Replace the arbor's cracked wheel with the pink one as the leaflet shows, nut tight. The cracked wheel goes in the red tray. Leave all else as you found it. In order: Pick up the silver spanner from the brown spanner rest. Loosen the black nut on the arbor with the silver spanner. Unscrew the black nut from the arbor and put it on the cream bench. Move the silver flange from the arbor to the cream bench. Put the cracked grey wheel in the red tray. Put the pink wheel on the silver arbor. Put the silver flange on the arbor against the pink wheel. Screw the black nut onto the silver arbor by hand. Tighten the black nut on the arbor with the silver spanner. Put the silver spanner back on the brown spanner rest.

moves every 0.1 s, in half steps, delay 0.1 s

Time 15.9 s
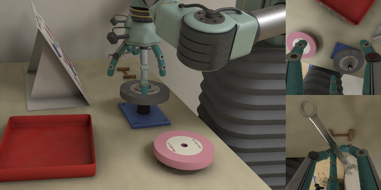C524 R496598575499600500529500596010t500494645i523514646m495503645e533524633 L501583464500600500406500535142t500582647i571459647m429459647e530540402

R534488438500616500500
R535488437500614500500
R537488438500614500500
R537488438500614500500
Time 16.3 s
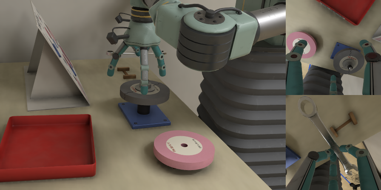C524 R501597566499600500577500563010t500494645i523514646m495503645e529526630 L501583464500600500406500535142t500582647i571459647m429459647e530540402

R535488440500616500500e460518461
R534488438500616500500e458518460
R534488438500616500500e457518456
R535488437500614500500
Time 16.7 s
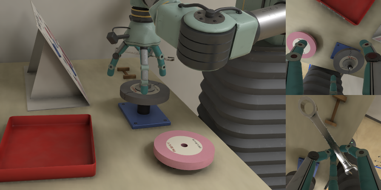C524 R506595556500600500600500502010t500494645i523514646m495503645e522529624 L501583464500600500406500535142t500582647i571459647m429459647e530540402

R535490437500614500500
R537488438499614499500
R537488438499616501500
R535488440499616501500
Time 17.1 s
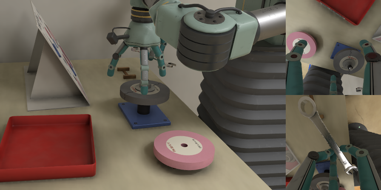C524 R511594547500600500584500446010t500494645i523514646m495503645e516534616 L501583464500600500406500535142t500582647i571459647m429459647e530540402

R534488438500614500500
R530490437500608500500
R523494436499600499500
R513498432499588499500
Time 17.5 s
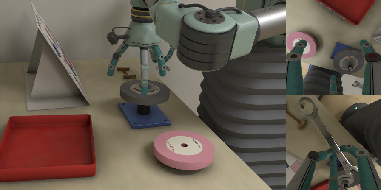C524 R515593539500600500548500412010t500494645i523514646m495503645e511538609 L501583464500600500406500535142t500582647i571459647m429459647e530540402

R503502431500576500500
R496504435500564500500
R494504442500552500500
R496504460499536501500
